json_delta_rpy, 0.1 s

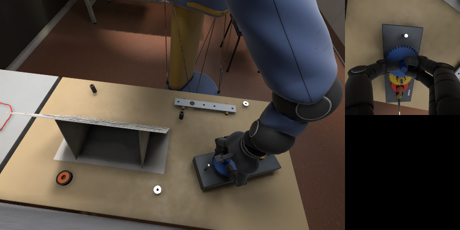R 528 -802 915, -7 6 -100, -76 64 9, 9, tips 0 -18 158, 15 13 160, -15 14 160. Base. Camera 465 -1059 1472, -29 45 -85, 80 59 4

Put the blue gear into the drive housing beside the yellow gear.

{"arm": {"position": {"x": -0.4, "y": 0.2, "z": -1.4}, "grip": 0.00}}
